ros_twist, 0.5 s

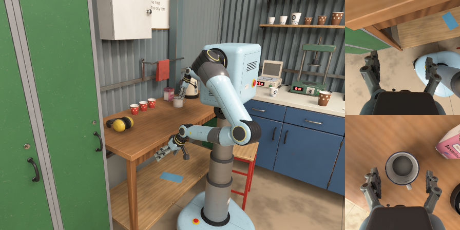R 590 -395 884, 26 23 -94, 65 -76 0, 103. L 207 291 777, 56 2 -83, -22 -96 -18, 104. Camera -463 1165 1449, 54 -76 -36, -81 -59 2

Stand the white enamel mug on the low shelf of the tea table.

right_twist: {linear: {x: 0.016, y: 0.013, z: -0.055}, angular: {x: 0.00, y: 0.00, z: 0.00}}
right_gripper: {position: 0.103}
left_twist: {linear: {x: 0.000, y: 0.000, z: 0.000}, angular: {x: 0.00, y: 0.00, z: 0.00}}
left_gripper: {position: 0.104}
